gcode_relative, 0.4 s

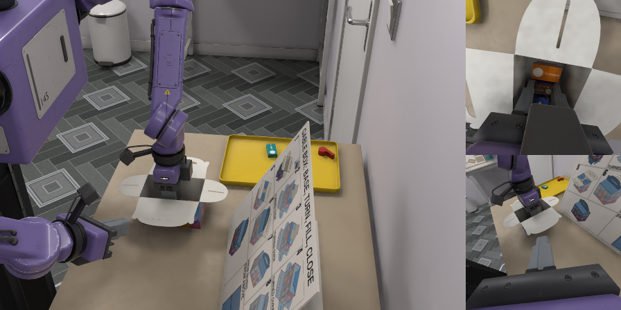R 310 -223 141, 37 79 -50, 91 -42 0, 0. L 358 -29 36, 0 0 -100, 0 -100 0, 35. Base. Camera 601 -916 837, -10 80 -59, 99 12 0

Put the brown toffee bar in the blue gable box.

T1 G91 G1 X0.0 Y0.0 Z0.0 A0.0 B0.0 C0.0 S0.4
T2 G91 G1 X-0.8 Y0.0 Z-2.6 A0.0 B0.1 C0.0 S50.4
